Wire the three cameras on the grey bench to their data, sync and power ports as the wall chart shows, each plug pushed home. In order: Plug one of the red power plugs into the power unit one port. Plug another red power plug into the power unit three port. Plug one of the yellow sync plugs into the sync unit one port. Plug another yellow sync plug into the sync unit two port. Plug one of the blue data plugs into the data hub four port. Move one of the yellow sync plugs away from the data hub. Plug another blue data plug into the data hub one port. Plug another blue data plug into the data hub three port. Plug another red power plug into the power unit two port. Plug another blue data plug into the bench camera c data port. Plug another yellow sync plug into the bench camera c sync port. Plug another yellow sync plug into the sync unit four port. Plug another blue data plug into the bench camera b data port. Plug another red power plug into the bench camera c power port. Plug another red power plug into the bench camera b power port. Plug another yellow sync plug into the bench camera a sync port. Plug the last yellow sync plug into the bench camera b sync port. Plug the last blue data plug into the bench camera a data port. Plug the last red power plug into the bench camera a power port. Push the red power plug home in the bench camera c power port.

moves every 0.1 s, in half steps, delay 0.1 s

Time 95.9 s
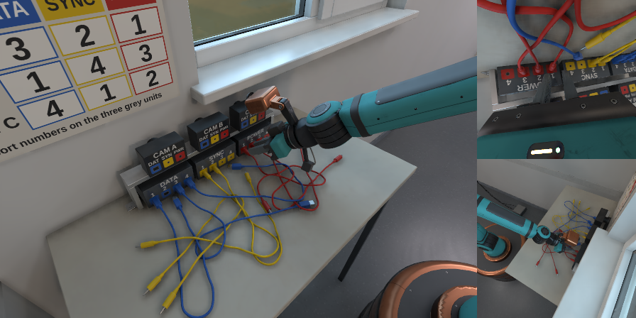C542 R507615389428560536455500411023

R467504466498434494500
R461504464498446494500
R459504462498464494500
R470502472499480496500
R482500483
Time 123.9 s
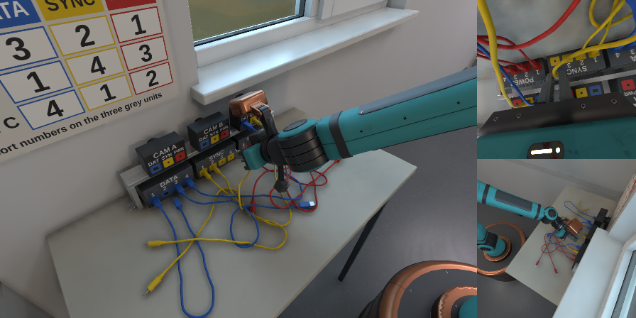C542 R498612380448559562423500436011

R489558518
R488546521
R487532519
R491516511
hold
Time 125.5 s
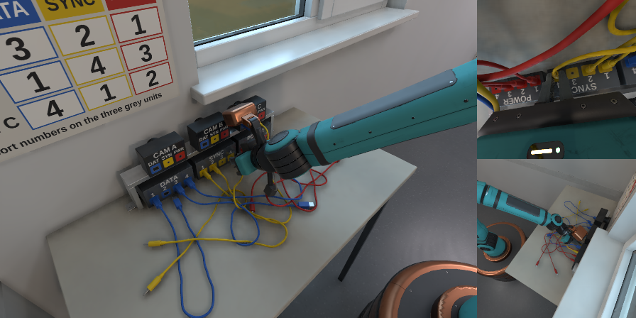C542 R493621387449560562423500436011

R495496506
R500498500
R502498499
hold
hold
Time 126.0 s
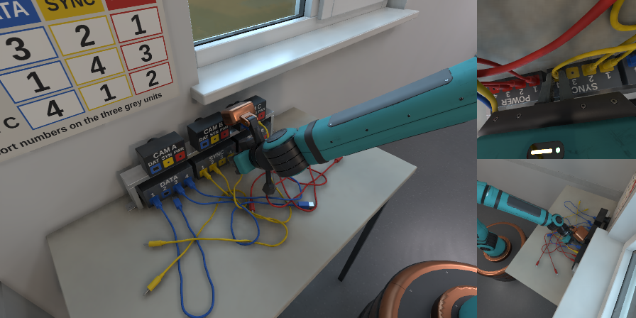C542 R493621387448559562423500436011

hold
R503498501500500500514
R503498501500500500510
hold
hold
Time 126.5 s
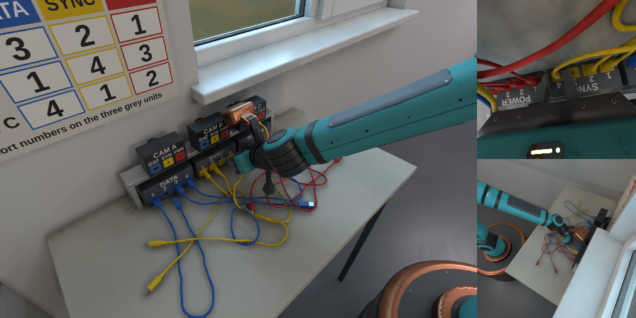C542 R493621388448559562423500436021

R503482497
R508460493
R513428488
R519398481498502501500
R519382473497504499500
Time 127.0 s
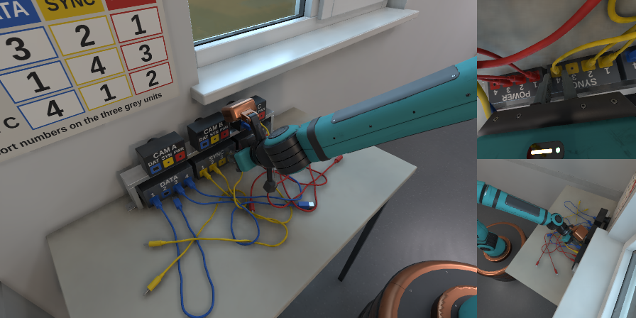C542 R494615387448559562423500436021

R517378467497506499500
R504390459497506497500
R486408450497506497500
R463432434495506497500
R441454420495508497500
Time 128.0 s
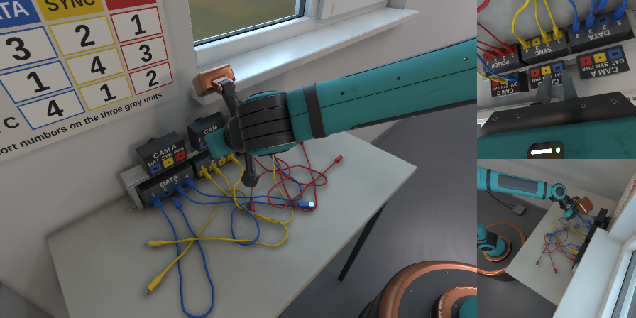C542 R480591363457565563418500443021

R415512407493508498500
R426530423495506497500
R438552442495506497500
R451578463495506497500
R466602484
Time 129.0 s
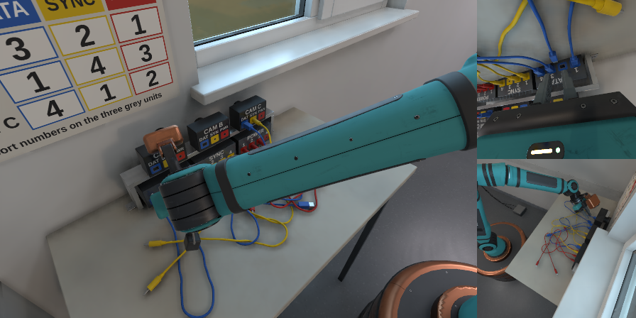C542 R460615347464569562414500449021

hold
hold
hold
R500510506
R497522511497500499500
R496534514
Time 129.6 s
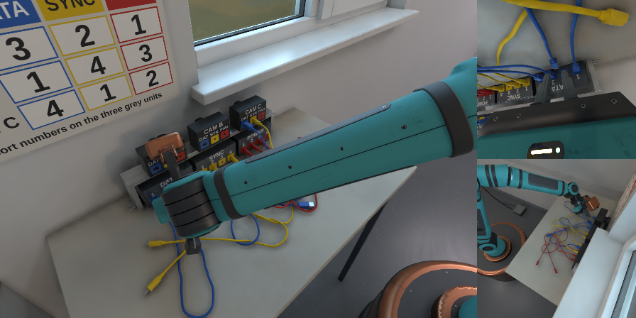C542 R460617348463569562414500449021

R497536511
R498530507
R499520503
R501510502
hold
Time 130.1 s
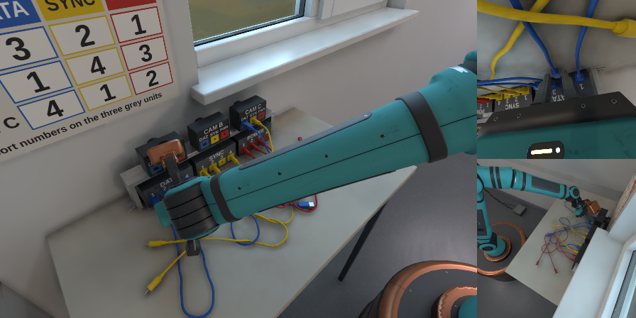C542 R459623350464570561414500449021

hold
hold
R502498499500500500479
hold
hold
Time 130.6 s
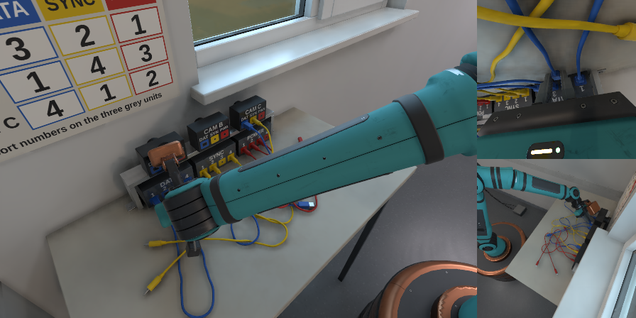C542 R459624350464570561414500449014

hold
R504492499
R506470498
R509438495
R516400491500496500500
R524372488501490502500
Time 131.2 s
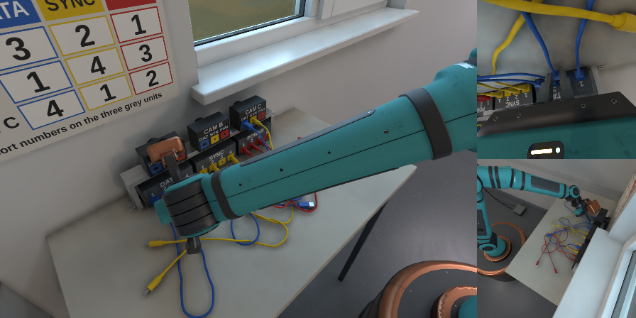C542 R460618349464570561414500449014

R531362492501486502500
R538364501501484502500
R549382522500484500500
R560404546502484499500
R577430572502486499500
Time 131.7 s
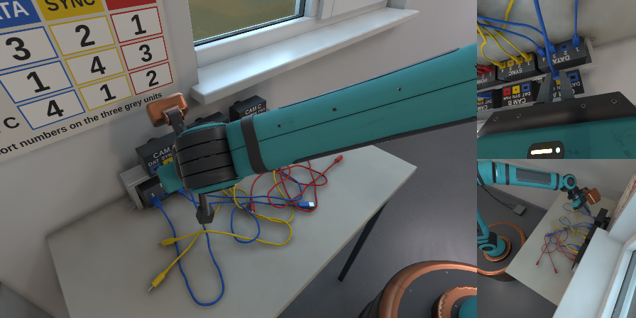C542 R467594351458570558419500441014

R588452588501488502500
R586468588501492502500
R572478578
R550486552
hold
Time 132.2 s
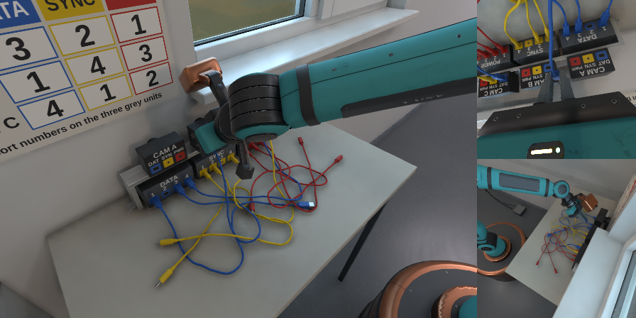C542 R481588366454570555423500436014

hold
hold
hold
hold
hold
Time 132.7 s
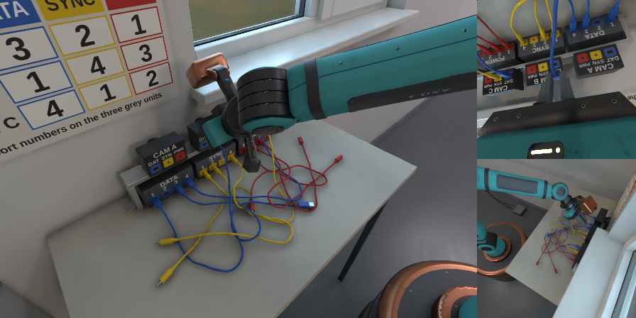C542 R482588368454569556423500436014

R503516501500498500500
R501534504
R499552511
R497554516
R495544516
R494530514
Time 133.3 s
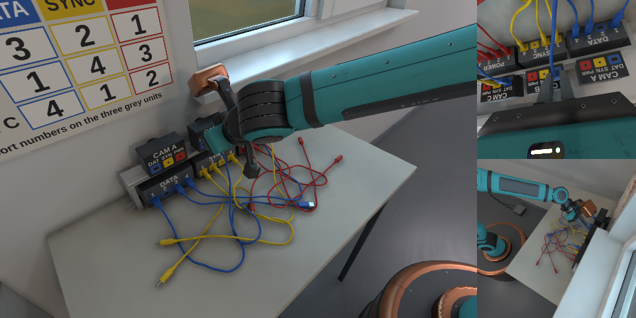C542 R482595369454570555423500436014

hold
R499504504
hold
hold
R499498503
R497498505
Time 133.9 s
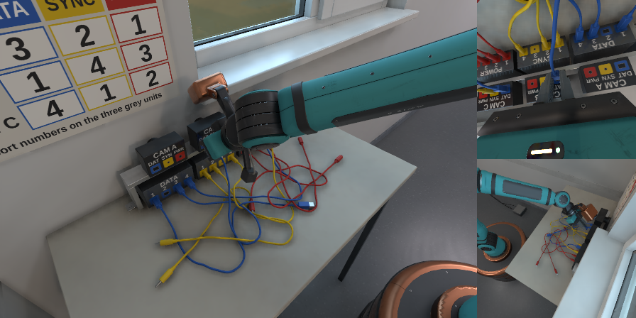C542 R481598371454570555423500436014

R492498509
R488498514
R483494520
R482492524
R484492522
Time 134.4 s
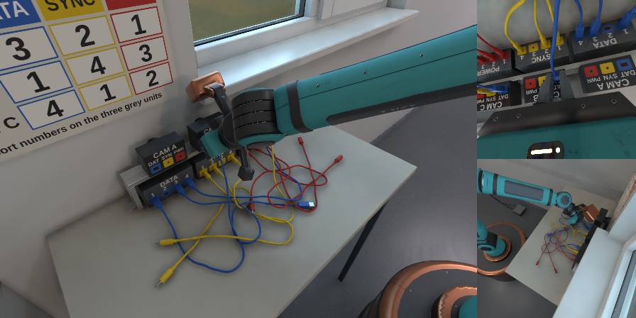C542 R479598373454570555423500436014

hold
R497494505
R503498497
hold
R505498496
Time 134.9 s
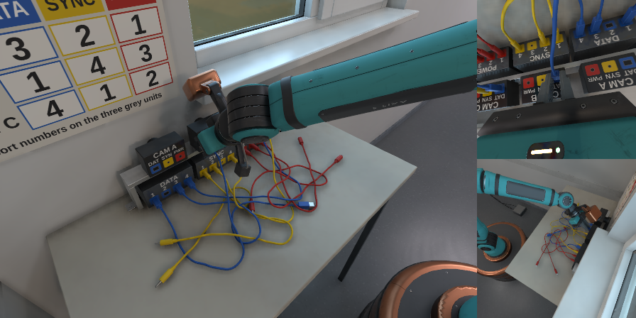C542 R478598374454570555423500436014

hold
hold
R504498499500500500514
R504498499499500498508
hold
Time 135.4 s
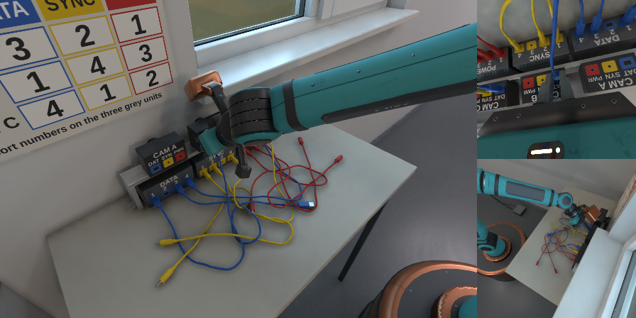C542 R478599374454569555423500436027

hold
R505492496500500500500
R515476489
R531458480501502502500
R557450476501512502500
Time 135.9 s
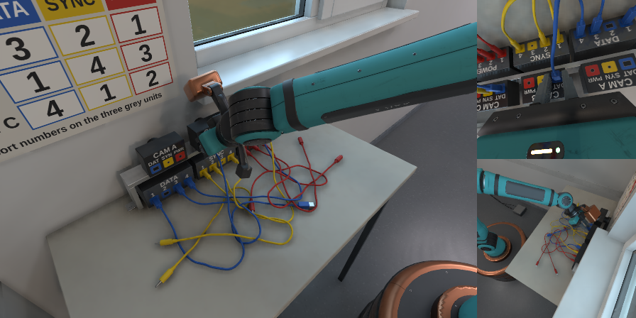C542 R479597373454570555423500436022

R586456480500524500500
R613478492500540500500
R632500507499552498500
R642516519500564500500
R646526526500572500500
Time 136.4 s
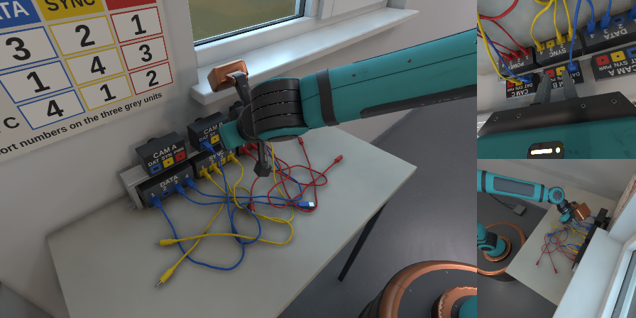C542 R497592371466570563412500452022

R645528528502578499500
R642528527501580497500
R642530525501582497500
R641530523499582498500
R644532524499584498500
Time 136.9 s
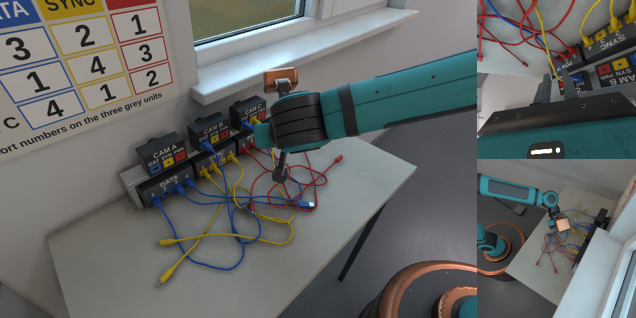C542 R523598377499570572400499500022

R648534523499584498500
R649536527501582497500
R651538526501578497500
R647546528501572497500
R639552528499562498500
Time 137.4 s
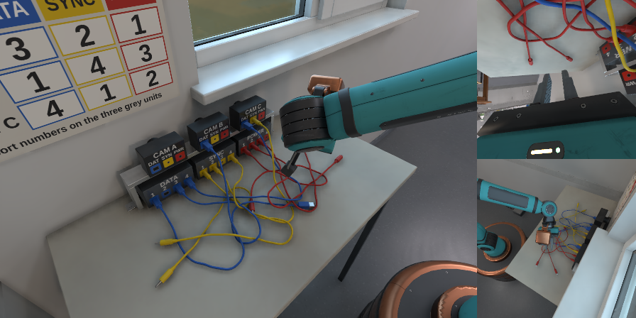C542 R550605382535570562413499550022

R611562528499546498500
R581564525499530498500
R548550519499518498500
hold
hold
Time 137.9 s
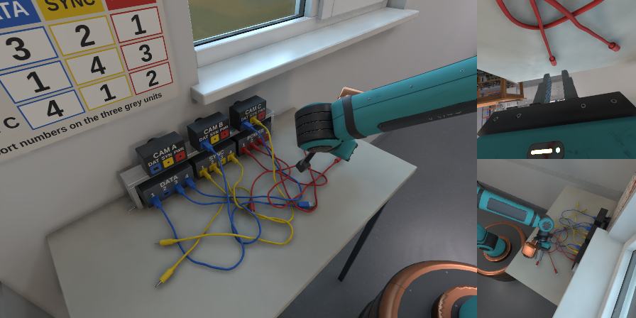C542 R568616387550570551429500570022

hold
R504500499
hold
hold
hold
R508510506
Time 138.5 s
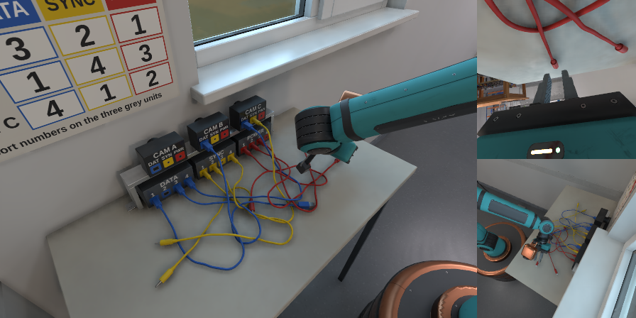C542 R568617387551570551429500571022

R516522512500498500500
R519532515
R516534512
R510528505
R505520503
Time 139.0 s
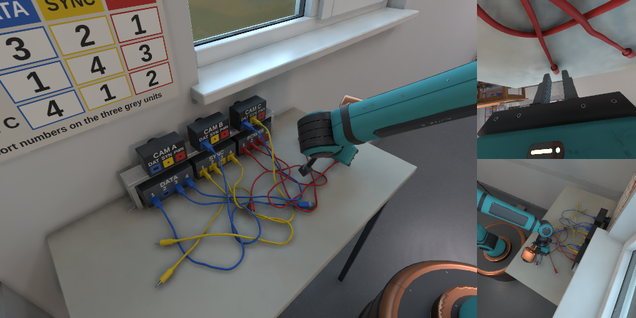C542 R571622389551570551429500570022

hold
R502504499
hold
hold
hold
R502498499500500500478
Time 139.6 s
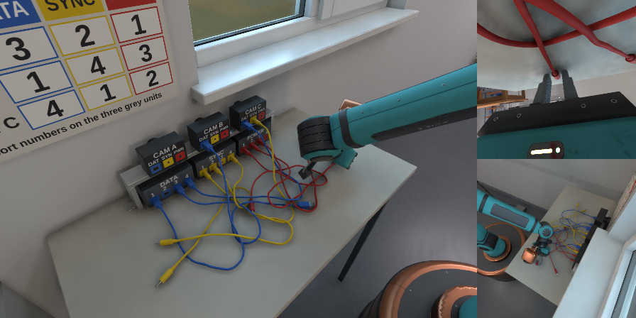C542 R571624389551569551429500570022

hold
hold
hold
R502494499
R496472501500496500500
R489448504500488500500
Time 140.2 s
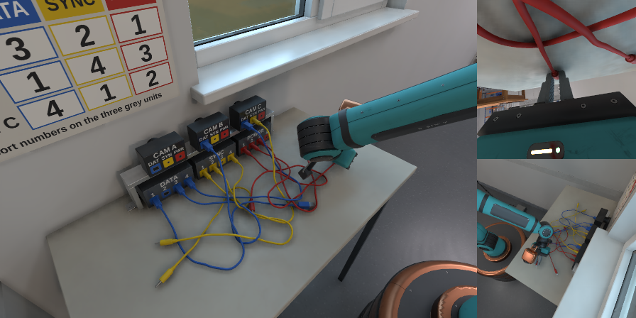C542 R571624389551569551429500570012

R475424506502468499500
R463412509502448499500
R453416510503434501500
R446424515504426501500
R442438514504422501500
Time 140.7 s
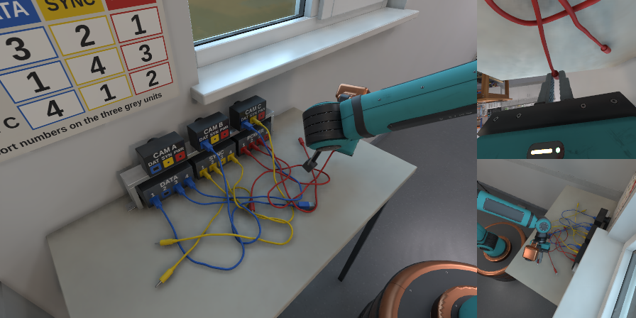C542 R565611391536569562413501550012

R440448515506422500500
R440458515508420500500
R439464513513422500500
R441468512515422502500
R440468510518422505500
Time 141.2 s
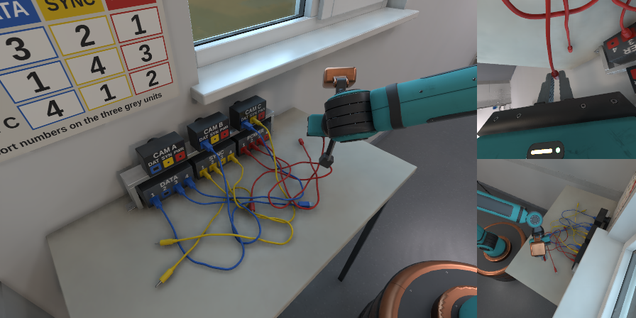C542 R553602394502566575400501502012

R442468510521422508500
R444468509524424509500
R446470508524430511500
R450474507525436513500
R456478505521446514500
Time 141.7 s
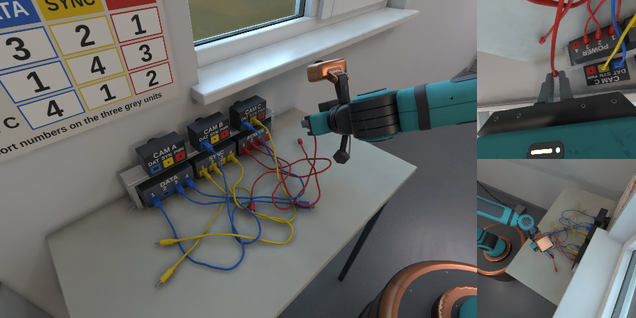C542 R542596396463554576411500455012

R461482504517454514500
R467484502512462511500
R471484503509468508500
R475486501506474506500
R475486501504476505500
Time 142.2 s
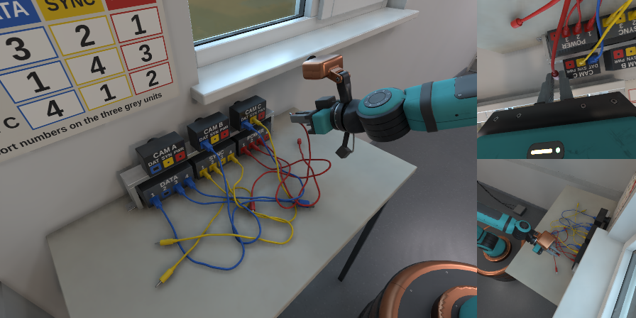C542 R535593398439542567426500433012

R475486501501478502500
R476488503497480497500
R476488503494486494500
R478488505493490490500
R481488506491492490500
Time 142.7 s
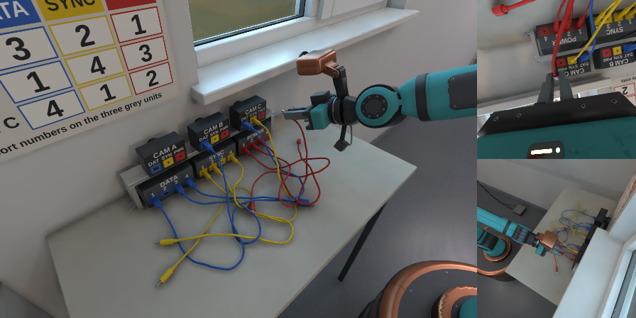C542 R530591398431543558435500424012

R480488504490494487500
R480488504486498483500
R478488505483502480500
R479488507483512478500
R480488508483520478500
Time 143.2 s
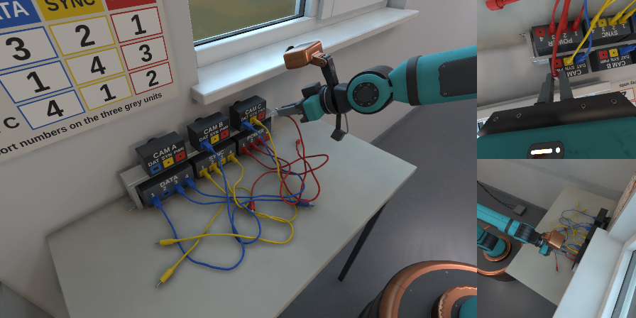C542 R525590399434554552438499422012

R482486510483526480500
R482486510484530482500
R486488509485530484500
hold
hold
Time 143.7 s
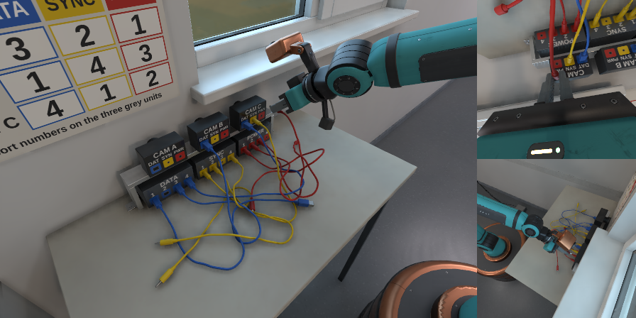C542 R522588401451568554426499433012

hold
hold
hold
hold
hold
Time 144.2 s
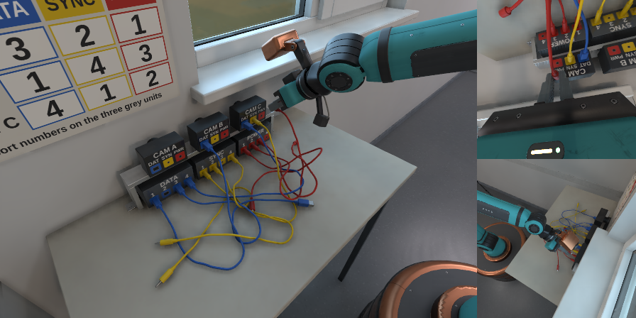C542 R521588401454569555423500436012

hold
hold
hold
hold
R499516498
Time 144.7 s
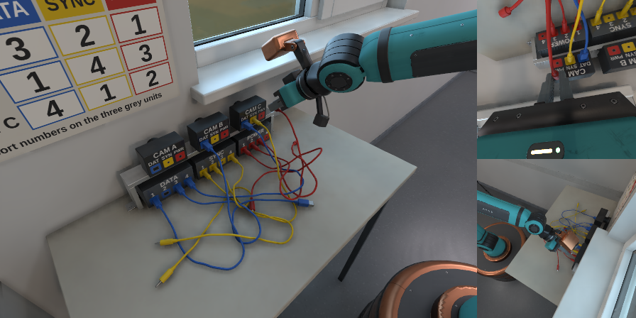C542 R521588401454569555423500436012

R496534499
R489552504
R483556507
R483544512
R485532513
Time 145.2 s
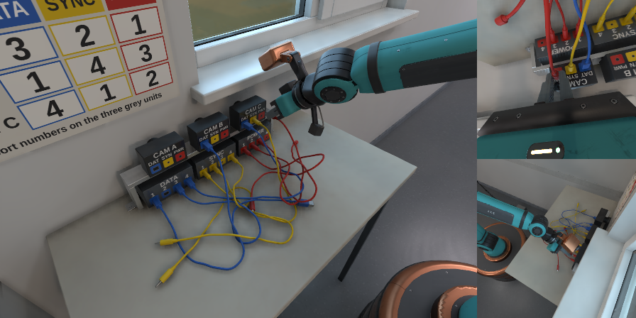C542 R519596402454569555423500436012

R491516511
hold
hold
hold
hold
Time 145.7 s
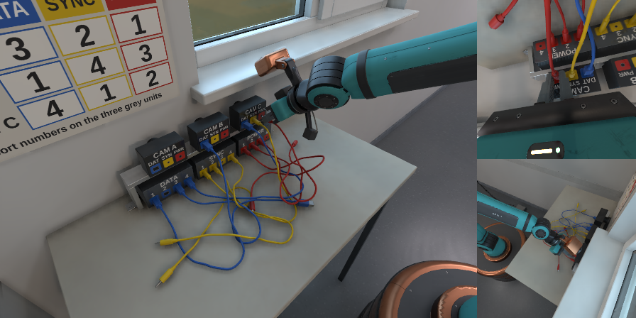C542 R518598404454569555423500436012

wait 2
R503496501
R502496506
R497496509
R494496514
R487494519
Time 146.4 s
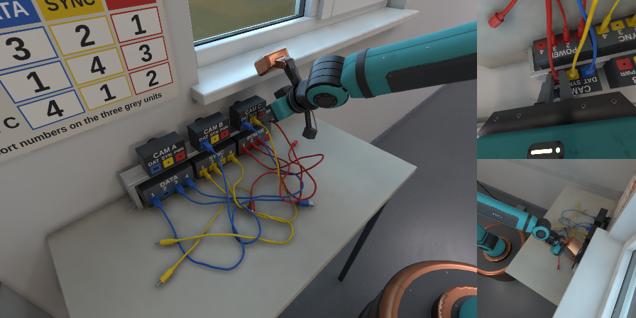C542 R517598405454570555423500436012

R484490522
R487490519
hold
R499494504
R504496499
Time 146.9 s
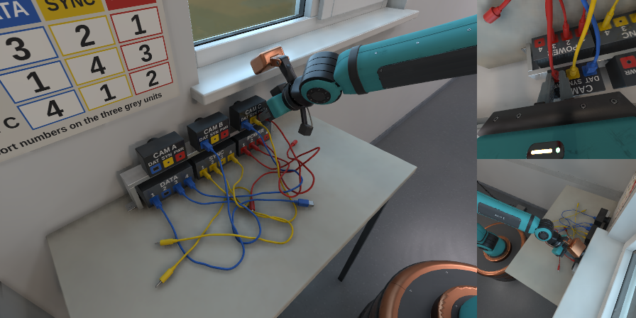C542 R516598407455571554423500436012

R506496498
hold
R506496498
hold
hold
R506496498500502500521
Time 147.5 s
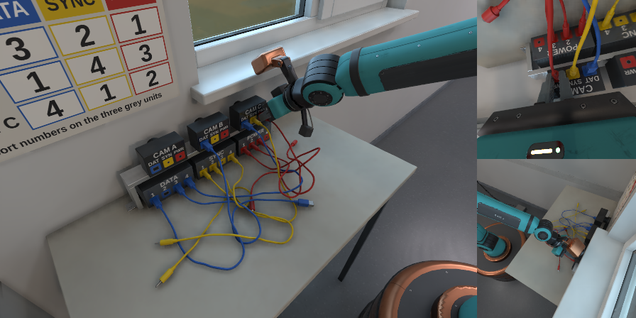C542 R516598407453569555424500435012

hold
hold
hold
R508488493
R523468480
R545454471500510500500
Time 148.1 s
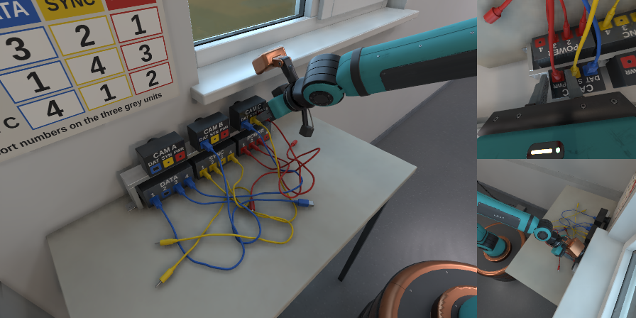C542 R516598407454570555423500436033

R572450469502528499500
R590468480503548501500
R597494495504564501500
R592524507504574501500
R578552514504580501500
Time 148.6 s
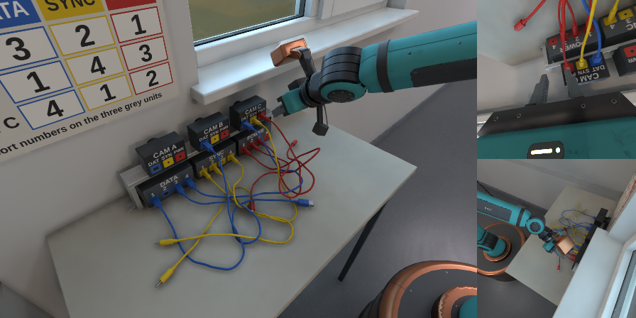C542 R530592402468569565410500456033

R559574513504582501500
R540596515504582499500
R524604511504570499500
R514602510503552497500
R508580506503532497500
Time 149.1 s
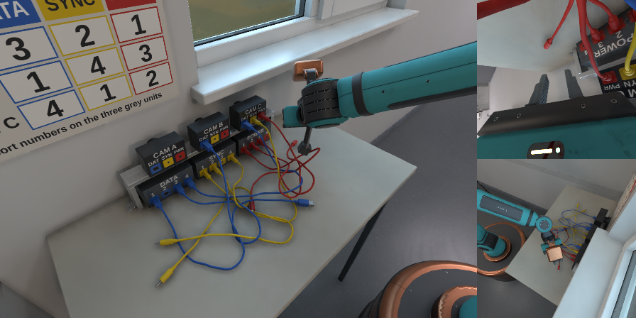C542 R539608405503568574400499504033

R505550503
hold
hold
hold
hold
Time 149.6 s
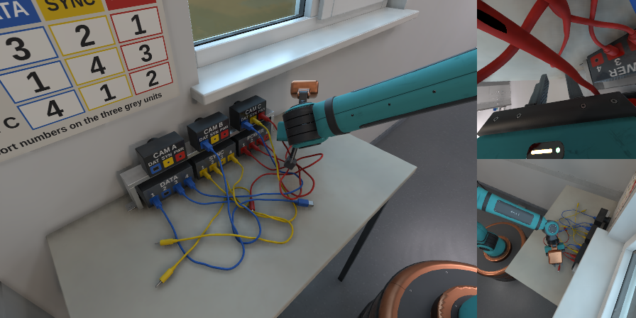C542 R540616406511567574401501514033

hold
R503510510
R503524518501498502500
R505534522
R503536518501496502500
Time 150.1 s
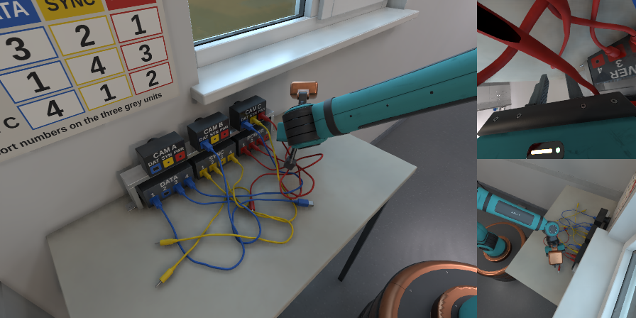C542 R540618407511567574401500514033

R504530511
R504522505
hold
R502506499
hold
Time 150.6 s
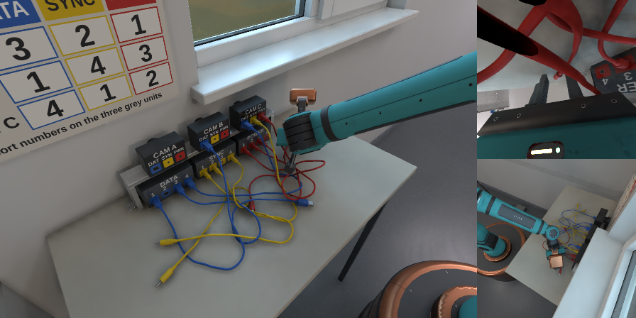C542 R540624409509567574401500512033

hold
hold
hold
R503498510499506498500
R504498520499512498500
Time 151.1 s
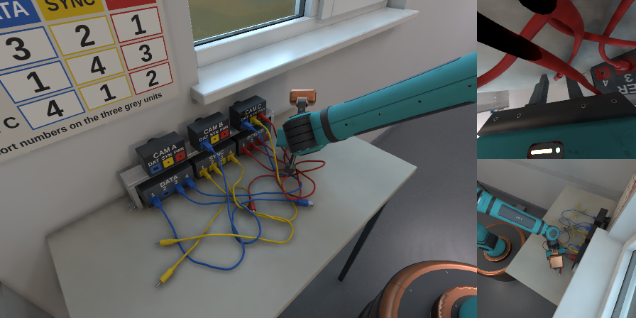C542 R540624409509567574401500513033

R505500528499518498500
R503500530499518498500
R503498522500514500500
R503498501500500500500
hold
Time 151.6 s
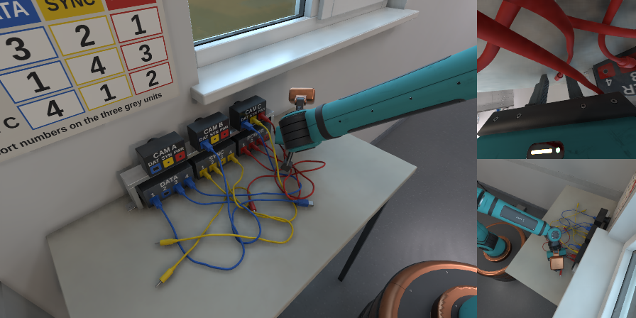C542 R540624411513567573401500517033

R502498499
hold
hold
R502498499500502500467
hold
hold
